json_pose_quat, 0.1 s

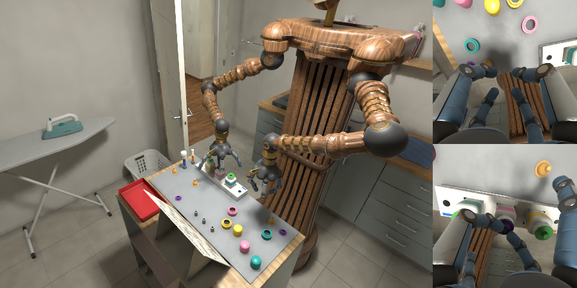R 461 -233 126, 0 0 -100, -56 -83 0, 15, tips 0 -17 163, 121 0 174, 0 18 163, -122 0 175. L 478 93 194, 0 0 -100, 55 -83 0, 47, tips 0 34 179, 34 0 179, -1 -33 179, -34 0 179. Base. Camera 1236 554 1058, -56 -60 -57, -74 67 2
{"right": {"position": [0.461, -0.233, 0.126], "rotation": [0.000, -0.955, 0.296, 0.000], "gripper": 0.015, "thumb": [0.000, -0.017, 0.163], "index": [0.121, 0.000, 0.174], "middle": [0.000, 0.018, 0.163], "ring": [-0.122, 0.000, 0.175]}, "left": {"position": [0.478, 0.093, 0.194], "rotation": [0.002, 0.957, 0.290, 0.001], "gripper": 0.047, "thumb": [0.000, 0.034, 0.179], "index": [0.034, 0.000, 0.179], "middle": [-0.001, -0.033, 0.179], "ring": [-0.034, 0.000, 0.179]}, "base": [0.000, 0.000, 0.000]}

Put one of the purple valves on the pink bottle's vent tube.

{"right": {"gripper": 0.001, "thumb": [0.000, -0.015, 0.162], "index": [0.122, 0.000, 0.174], "middle": [0.000, 0.016, 0.162], "ring": [-0.121, 0.000, 0.175]}, "left": {"middle": [-0.001, -0.032, 0.179]}}
